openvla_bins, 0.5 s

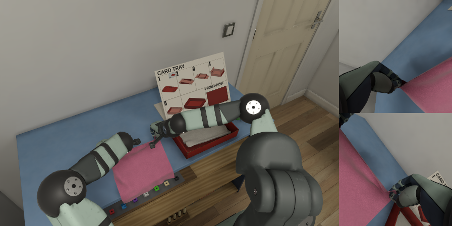R -55 107 970, -4 66 75, -52 -66 55, 0, tips 13 39 101, 18 47 104, 4 50 104, -11 46 102. L -240 167 898, -6 67 74, 71 55 -44, 0, tips 12 -39 102, 15 -43 105, 3 -45 104, -11 -40 102. Base. Camera 911, 0 -71 -71

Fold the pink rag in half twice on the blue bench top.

115 122 156 126 128 128 0 128 128 128 128 128 128 128 128 128 128 128 128 114 121 156 127 129 127 0 128 128 128 128 128 128 128 128 128 128 128 128 128 128 128
